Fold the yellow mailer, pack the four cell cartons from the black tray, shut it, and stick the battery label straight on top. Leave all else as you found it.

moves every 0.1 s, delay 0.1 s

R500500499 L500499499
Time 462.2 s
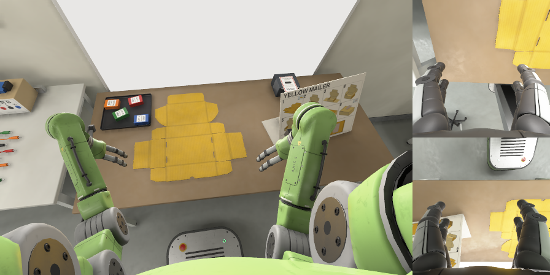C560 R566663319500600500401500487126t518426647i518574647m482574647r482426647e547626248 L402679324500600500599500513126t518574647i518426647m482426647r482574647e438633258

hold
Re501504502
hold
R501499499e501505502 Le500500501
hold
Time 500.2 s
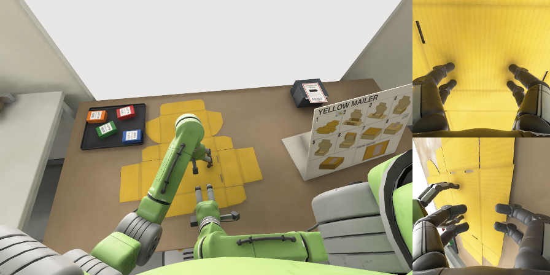C560 R499677289490576564511565425044t518470631i518530631m482530631r482470630e581632252 L487684325500600500401500485096t518558646i518446646m482444647r482560646e457637256

R500505495491500499500 L499489505i500496500m500497500
R500505496492500498500 L500494516
R500505497492500498500 L501499524500499500500i500496499m500496499
R500505497492499499500 L501501526
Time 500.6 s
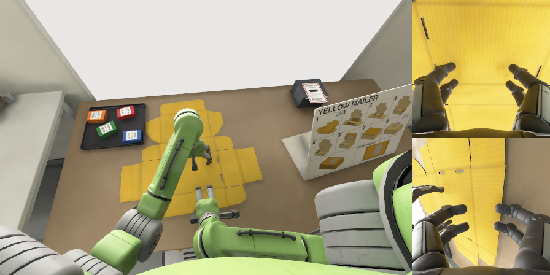C560 R499679288492584554512554417044t518470631i518530631m482530631r482470630e580632249 L487680329500600500401500485097t518558646i518445647m482445647r482558646e458635259

R501505497491499499500 L501500526
R501505497491500499500 L500500526
R500505498493500499500 L500500526
R500505499495500499500 L500501526
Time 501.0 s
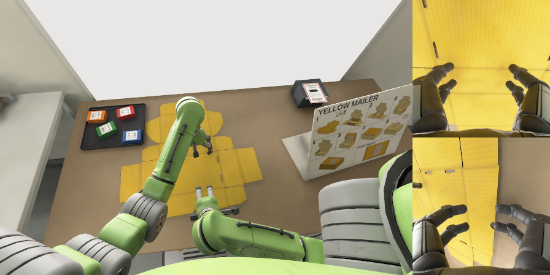C560 R499682286493590543514543411044t518470631i518530631m482530631r482470630e578632244 L488681340500600499401500484099t518558646i518442646m482442647r482558646e461632269

R500505500497500499500 L500503520
R500505500497500500500 L500507510
R500505500497500500500 L500509502
R499505500497500499500 L500506498
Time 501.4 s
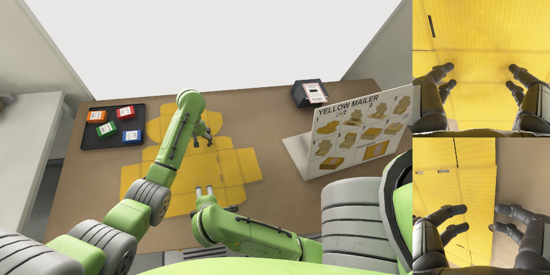C560 R499684286494593537514538408044t518470631i518530631m482530631r482470630e577633242 L488683348500600499401500484099t518558646i518442646m482442647r482558646e463630276

R498504500498500499500 L500503498
R499503501 L500504498
R500503501 L500505499
R500503500 L500506499
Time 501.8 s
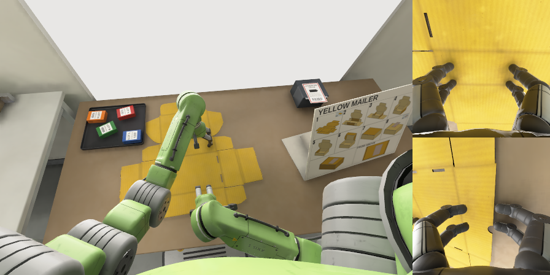C560 R499686287495594534515535407044t518470631i518530631m482530631r482470630e575633242 L488684348500600501401500484099t518558646i518442646m482442646r482558646e463630276

R499502501 L499507499i500500501r500498501
R499502503
R499501504
R499501505i500501501m500501501 Lr500497501
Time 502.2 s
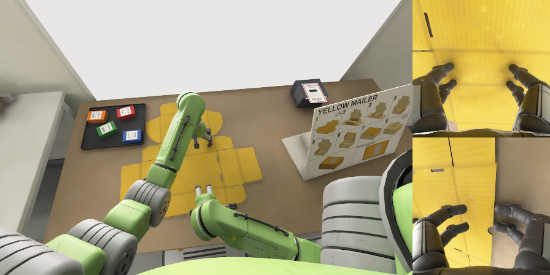C560 R499687288495594534515535407044t518470631i518530630m482529630r482470630e575634242 L488684349501600501401501484099t518558646i518443646m482443646r482559646e462630277

R499501505m500502501
R499501504i500501501
R499502505
R499502506 Li500499501r500496502
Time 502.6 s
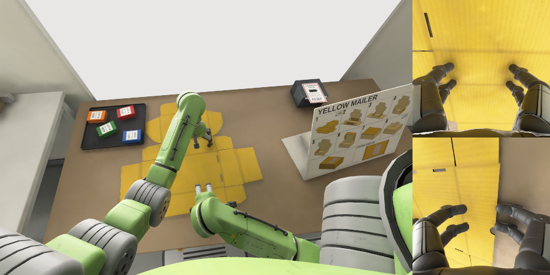C560 R499686289495594534515534407046t518470631i518531630m482531630r482470630e574634242 L488684349501600501401501484099t518558646i518443646m482442646r482559646e462630277

R499501506m500499501
R499500505502500500500i500498501m500498501
R499498505505500501500i500497501m500497501
R499497504508500501500i500496500m500496500 Lr500496501
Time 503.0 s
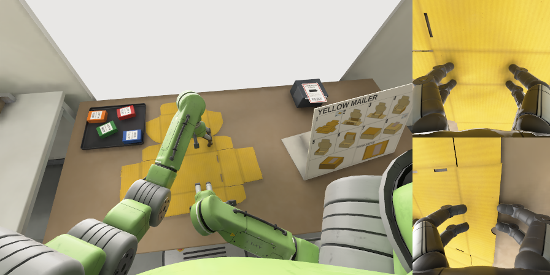C560 R499686289495594534515534407048t518470631i518534631m482534631r482470630e573634241 L488684349500600501401500484099t518558646i518442647m482442646r482558647e462630277

R499496504509500501500i500494500m500494500
R499495504509500502500i500493499m500493499
R499495503509500502500m500492499
R498496503509500502500i500492498 Li500501500
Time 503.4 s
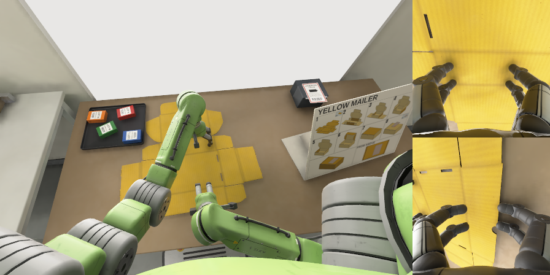C560 R499684290493590543514544411049t518470631i518535632m482535632r482470630e577633243 L488684350500600501401500484100t518558646i518441647m482442646r482558647e462630277

R498497503507500501500i500491498m500491498
R498498503i500491497m500491497 Li500502500
Rm500491497 Lr500495500
Ri500492498
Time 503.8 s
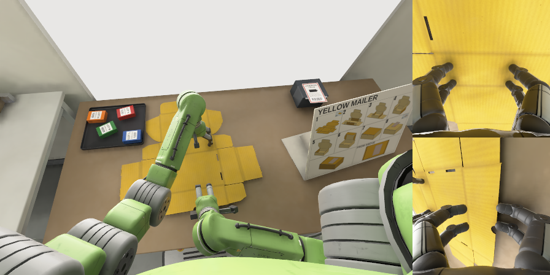C560 R499683290492586550513551415046t518470631i518532631m482532631r482470630e579633246 L488684350500600501401500484101t518558646i518441646m482442646r482558647e462630277

Rm500492498 Li500503500
Ri500501501 Li500504501
R499498503502500501500i500504501 Lr500496501
R499496502504500501500i500505501m500492499
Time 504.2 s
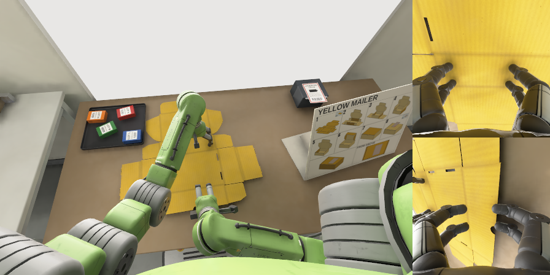C560 R499683290492586550514551415040t518470631i518525629m482531630r482470630e579633246 L488684349500600501401500484101t518558646i518441646m482442646r482558646e462630277

R499496502506500501500 Li500505501
R499496502507501501500m500491499 Lm500501500
R499496503507501501500 Lm500501501r500496502
R498495503507500501500m500490498
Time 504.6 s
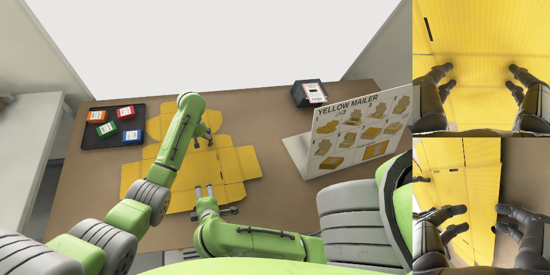C560 R499682290491582556513557419044t518470631i518530630m482532631r482470630e580632248 L488684349500600501401500484101t518558646i518441646m482442646r482558646e462630277

R498495504507500501500 Li500505502
R499496504507501502500m500489498 Li500505501
R499497503505501501500m500495499 Li500505501m500501500
R499496502503500500500m500504501 Lr500495501
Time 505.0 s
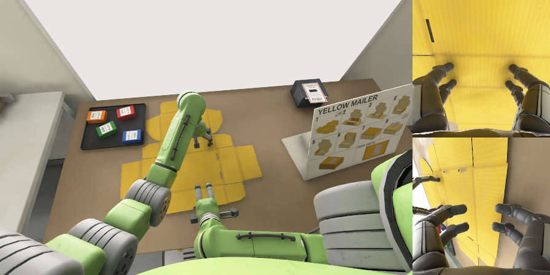C560 R498680291490577563512564424044t518470631i518530630m482524629r482470630e581632251 L488684349500600501401500484099t518558646i518442647m482443647r482558647e462630276

R499496502502500500500m500507502
R500496501m500506501
R499497500501500500500
R499498500
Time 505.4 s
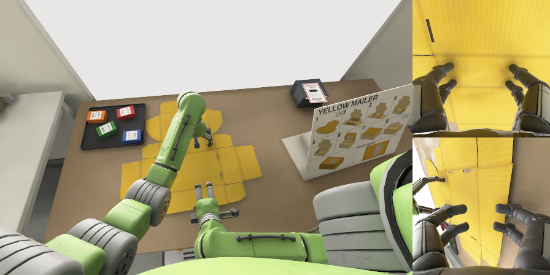C560 R498678292490575566511567426044t518470631i518530630m482529631r482470630e581632251 L488684349500600501401500484099t518558646i518442647m482443647r482558647e463630276

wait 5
R500500500
hold
Lr500494500
Lm500500499
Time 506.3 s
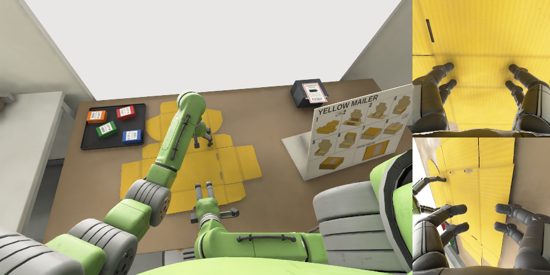C560 R498678292490574566512567427044t518470631i518530630m482530630r482470630e581632251 L488684349500600501401500484099t518558646i518442647m482443647r482558647e463630276

hold
hold
R500500499 L500507494
L500507492499501500500
L500507490m500500501r500495502
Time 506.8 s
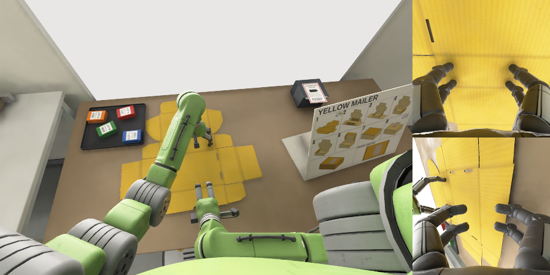C560 R498678292490574566512567427044t518470631i518530630m482530630r482470630e582632251 L488684349500600501401501484099t518558646i518442646m482443646r482557646e462630276

L500507489499502500500
L500507489499502500500
L500508489499502500500
L499508489i500502501r500497501
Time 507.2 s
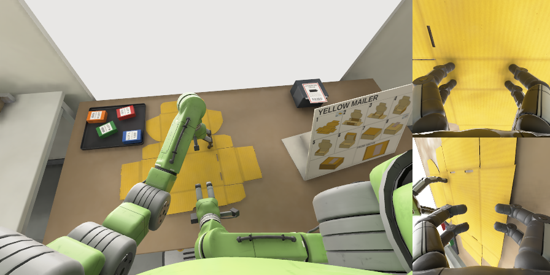C560 R498678292490574566512567427044t518470631i518530630m482530630r482470630e582632251 L488684346500600501401501487097t518558646i518444647m482443647r482556647e462631273

L499507489498502500500i500501501
L499507488i500500501r500498501
L500508489499501500500
L500508492499501500500i500500501r500499501
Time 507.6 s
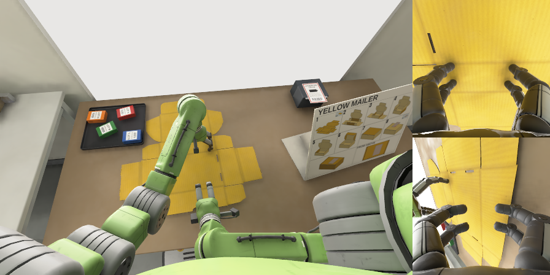C560 R498678292490574566512567427044t518470631i518530630m482530630r482470630e582632251 L489684344500600501401500489098t518558646i518443647m482443647r482556647e462632272

L499508494i500501500
Lr500499501
Li500501500
R501500501499500500500 L499507495
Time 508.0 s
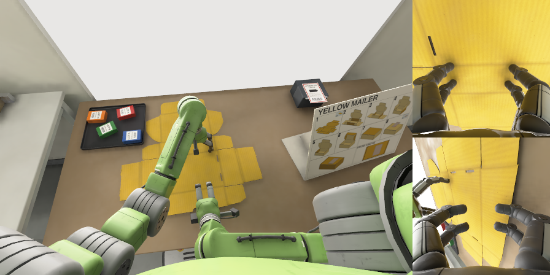C560 R498678292490574566512567427044t518470631i518530630m482530630r482470630e582632251 L489684343500600501401500490099t518558646i518443647m482443647r482556647e462632271

R509500509495500499500 L498503495r500500501
R517499518491500498500 L497499495i500500501
R521499522488500498500 L497495496i500501500
R523499522488500498500 L497491498i500500499r500501499
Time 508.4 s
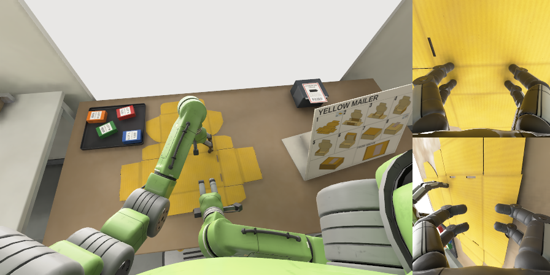C560 R503678297491580559513559421044t518470631i518530630m482530630r482470630e583630239 L488684342500600500400500490099t518558646i518443647m482443647r482556648e461632270

R523500522488500499500 L497489499r500501499
R522501522488501499500 L495490499i500499500
R522501523488501498500 L482494497e494505496
R523501523488500497500 L468497495500499500500
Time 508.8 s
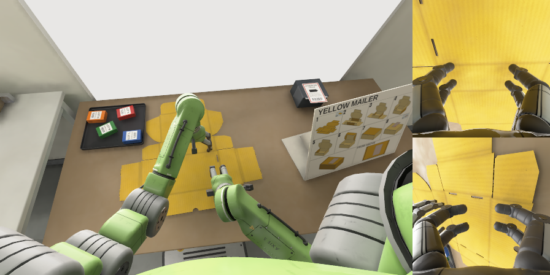C560 R512679305492589545513545412044t518470631i518530630m482530630r482470630e574630227 L487680342500600500401500490098t518558646i518443646m482443647r482557647e461632271

R523501523488500497500 L461499494
R523501523488500497500 L460498494
R522501522488501497500 L460500493500499500500
R522501522488501497500 L460499494
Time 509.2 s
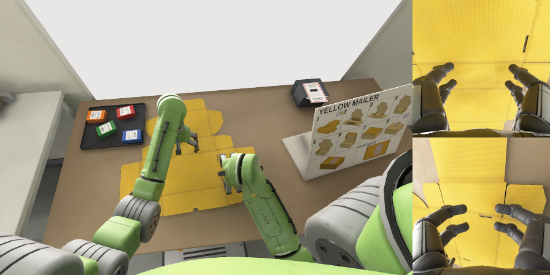C560 R522679314495596528515528405044t518470631i518530630m482530630r482470630e558633229 L473678340501600500401501489099t518558646i518442647m482443647r482557647e456634266

R520502523489500497500 L460499494500499501500
R517503524490500498500 L460500493
R515502523490500498500 L461500493500499501500
R516501523490500497500 L461500494
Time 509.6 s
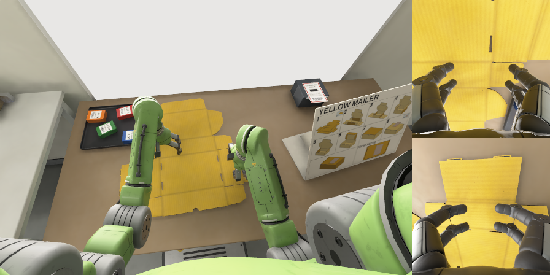C560 R531680325498600509515510402044t518470631i518530630m482530630r482470630e548633247 L453678337501600500401501488099t518558646i518443647m482443647r482557647e450635262

R516502523490500497500 L460500494
R516503523490500498500 L460499493500499501500
R516503523490500498500 L461499494
R515502523491500498500 L462499495500499500500
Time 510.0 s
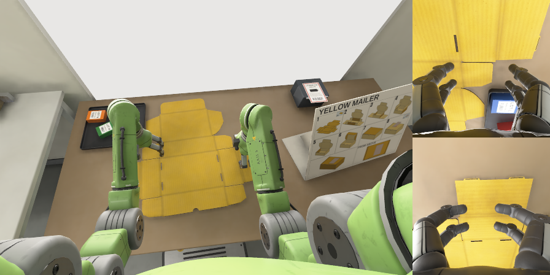C560 R538682334501600494515494401044t518470631i518530630m482530630r482470630e546630265 L437678334501600501401501486099t518558646i518443647m482443647r482557647e446635260

R510504515494500498500 L462500495
R505506506498500499500 L462500495500499501500
R502508500 L461499494500499501500
R502507500 L462499493500499501500
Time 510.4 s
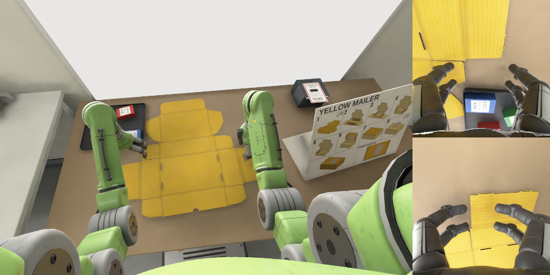C560 R542683339502599486515485402044t518470631i518530630m482530630r482470630e546629271 L422679333501600500401501486099t518558646i518443647m482443647r482557647e442635260

R501505500 L473502495
R500504499 L485507497
R500504499 L491508499
R500504499 L493507499
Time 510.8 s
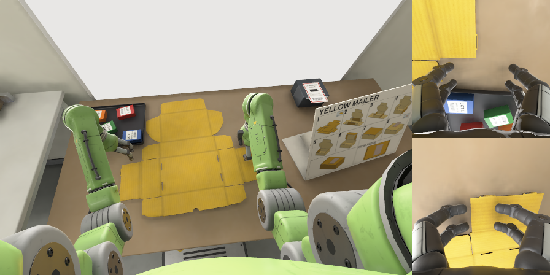C560 R542686340502599486515486402044t518470631i518530630m482530630r482470630e546630272 L411680331501600500401501485099t518558646i518443647m482443647r482557647e439635262

R500503499 L496505499
R500503499 L498504498
L500504499
Rt500499500 L501504499
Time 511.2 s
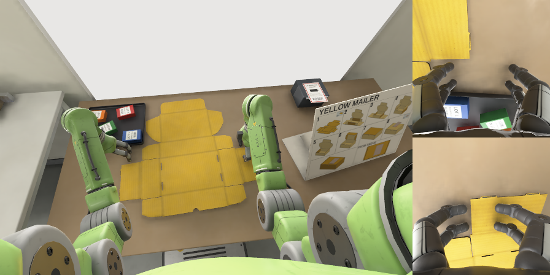C560 R542687340503599487515487402044t518471630i518530630m482530630r482470630e546630272 L408683331500600500401501485099t518558646i518443647m482443647r482557647e439636262

L501503500
Rr500499501 L501503500
R501501496t500498501 L501502499
R501501493499501500500 L502502497500501500500
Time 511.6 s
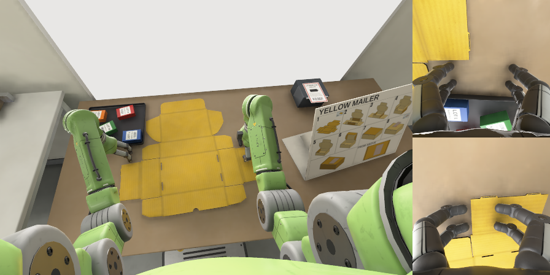C560 R542688340502599487515487402044t518470630i518530630m482530630r482470630e546630271 L408684331500600500401500485099t518558646i518443647m482443647r482558647e439636262

R502501491499502500500 L502502496500502500500
R503502491r500499501 L503502496499502500500
R503502491500501500500 L503502495499502500500r500499500
R502502490 L503502495
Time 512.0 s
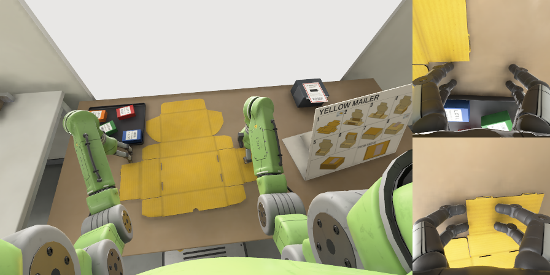C560 R543687338502599487513487402045t518469630i518530630m482530630r482469630e546631269 L409684331500600501401500486099t518558646i518442647m482443647r482558647e439636261

R502502490499501500500r500500501 L503502495500502500500
R502502490499502500500t500500501i500499500m500499500r500501501 L503502495
R502502491t500503500i500495499m500495499r500506499 L502502496499501500500m500499499r500498500
R502502491499501500500i500494498m500494498
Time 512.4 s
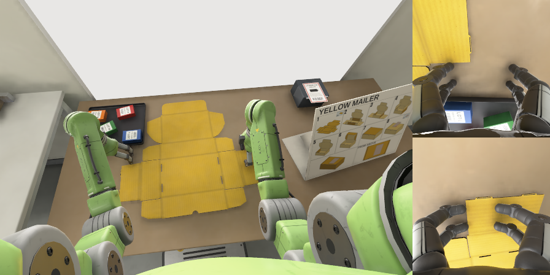C560 R543687335502599487512487402045t518469631i518530630m482530630r482469630e546631266 L410684329500600501401501489099t518558646i518442647m482443647r482559646e440637259

R502502491499501500500t500504499i500493498m500493498r500507498
R502501491499501500500t500499501i500504501m500504501r500497501
R501501494499501500500t500497501 Lm500500501r500497501
Rr500495501
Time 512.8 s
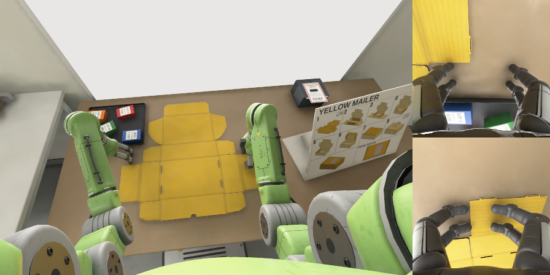C560 R544688331502599487510487401036t518472630i518524629m482525629r482474629e547632263 L410684329500600500401500489099t518558646i518442647m482442646r482558646e440637260

Rt500497501r500496501
Rr500496501 Lm500501500
Li500501500
Lr500497501 B493500500
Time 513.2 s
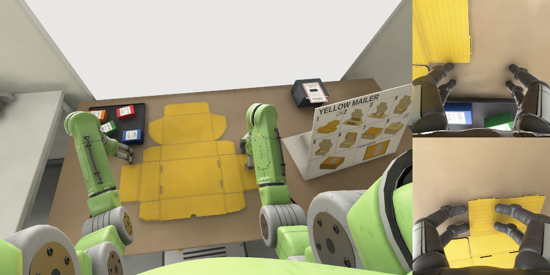C560 R544688331502599487510487401044t518470630i518530630m482530630r482470630e547632263 L410684329500600500401500489099t518558646i518442647m482442647r482558646e440637260

Rr500497501 Lm500501500 B479500500
Rt500498502r500497502 Lr500496501 B464500500
B452500500
Rr500500502 Lm500502500 B444500500
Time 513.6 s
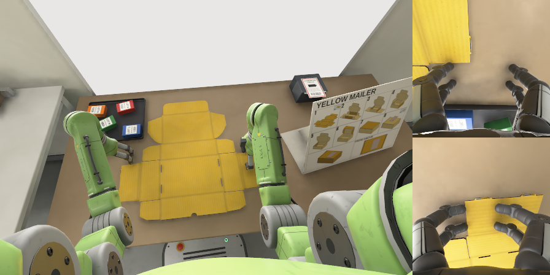C560 R544687330501599487510487401047t518468631i518530630m482530630r482467630e547631260 L410684328500600500401500489099t518558646i518442646m482442646r482557647e440637257

Rt500502500i500496499m500496499r500504499 Lm500501500 B439500500
Rt500504499i500494498m500494498r500507498 B439500500
Rt500504499r500507498 B442500499
Rt500501500i500503501m500503501r500500501 Lr500499500 B450500499
